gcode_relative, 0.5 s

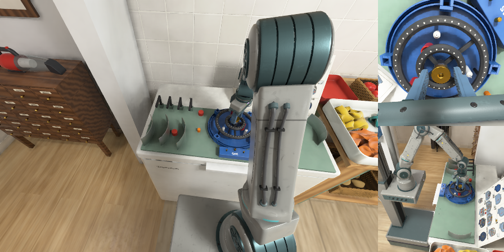R 514 8 100, 0 0 -100, -82 58 0, 42. Base. Camera -1 160 661, 62 8 -78, 13 -99 0

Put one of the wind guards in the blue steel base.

G91 G1 X-21.6 Y69.8 Z30.8 A0.1 B0.3 C32.9 S16.5
